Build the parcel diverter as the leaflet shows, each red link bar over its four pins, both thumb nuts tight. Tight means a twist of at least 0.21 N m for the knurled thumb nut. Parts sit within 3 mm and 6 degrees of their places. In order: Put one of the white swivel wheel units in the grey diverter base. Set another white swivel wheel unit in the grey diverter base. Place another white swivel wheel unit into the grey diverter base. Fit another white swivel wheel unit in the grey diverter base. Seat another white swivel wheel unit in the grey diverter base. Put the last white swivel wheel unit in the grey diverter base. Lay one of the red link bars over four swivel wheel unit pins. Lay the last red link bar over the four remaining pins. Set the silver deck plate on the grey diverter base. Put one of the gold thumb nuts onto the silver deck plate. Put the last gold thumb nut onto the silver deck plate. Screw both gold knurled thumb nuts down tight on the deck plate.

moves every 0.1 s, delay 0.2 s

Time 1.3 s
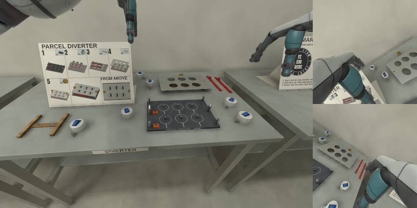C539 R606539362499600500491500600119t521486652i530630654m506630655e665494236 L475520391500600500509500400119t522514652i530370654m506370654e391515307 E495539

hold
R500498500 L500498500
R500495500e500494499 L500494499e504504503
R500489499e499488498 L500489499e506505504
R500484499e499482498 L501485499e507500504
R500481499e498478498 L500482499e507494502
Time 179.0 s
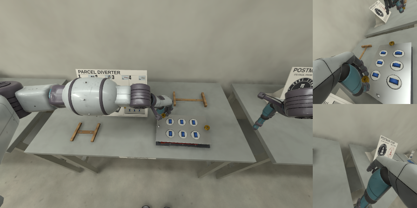C550 R631623333500600500573500569085t521486652i522629653m508554593e655483251 L508637344501600501430502429020t521463653i534422654m509422654e374573314 E503550

L500512500
hold
hold
hold
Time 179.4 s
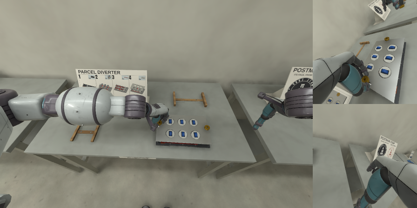C550 R631623333500600500573500569085t521486652i522629653m508554593e655483251 L504642338500600501431501428020t521463653i534422654m509422654e371576309 E503550

hold
hold
L500502500
L499503498
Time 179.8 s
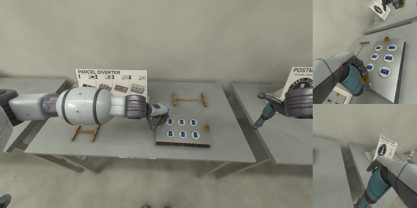C550 R631623333500600500573500569085t521486652i522629653m508554593e655483251 L504642338500600500431500428020t521463653i534422654m509422654e371576309 E503550

L498504496
L498504496
L499504498
L500505499
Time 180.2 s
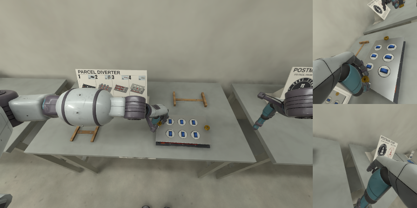C550 R631623333500600500573500569085t521486652i522629653m508554593e655483251 L504643337500600500431500428020t521463653i534422654m509422654e371577309 E503550

L500506500
L500506500
L500499500
hold
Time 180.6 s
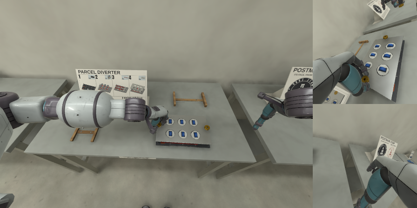C550 R631623333500600500573500569085t521486652i522629653m508554593e655483251 L504645337500600500431500428020t521463653i534422654m509422654e371578308 E503550

hold
hold
hold
hold
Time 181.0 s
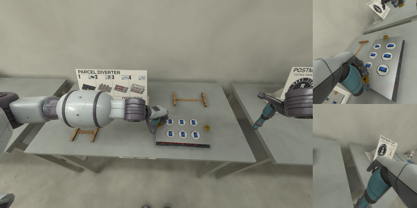C550 R631623333500600500573500569085t521486652i522629653m508554593e655483251 L504645337500600500431500428020t521463653i534422654m509422654e371578308 E503550

L499499500
L499496500
L499494499
L499497499
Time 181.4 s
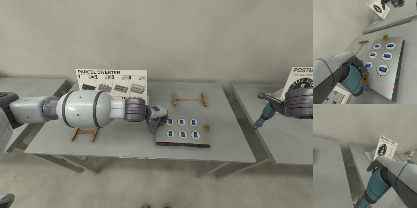C550 R631623333500600500573500569085t521486652i522629653m508554593e655483251 L504645337500600500431500428020t521463653i534422654m509422654e371578308 E503550

L499502499
L500505500499500500500
L500506500
L500506500
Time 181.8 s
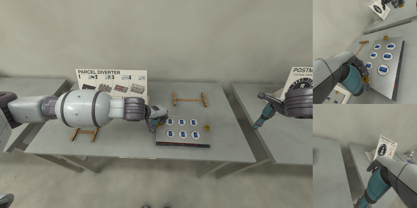C550 R631623333500600500573500569085t521486652i522629653m508554593e655483251 L503644337500600500431500428020t521463653i534422654m509422654e370578308 E503550

L500499500
hold
hold
hold
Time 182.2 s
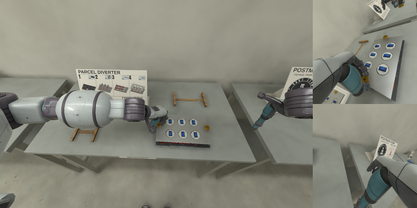C550 R631623333500600500573500569085t521486652i522629653m508554593e655483252 L503645337500600500431500428020t521463653i534423654m509422654e370578308 E503550

L500500500t500486496i499507498m500507498
hold
L500499500
L501498501
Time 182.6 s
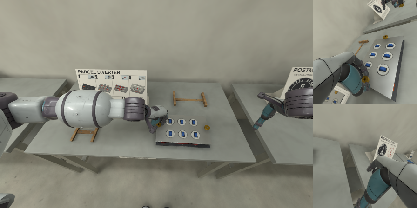C550 R631623333500600500573500569085t521486652i522629653m508554593e655483251 L503645337500600500431500428020t521463653i534423654m509422654e370578308 E503550

L501496502501500500500
L501499502
L500503501
L500506500
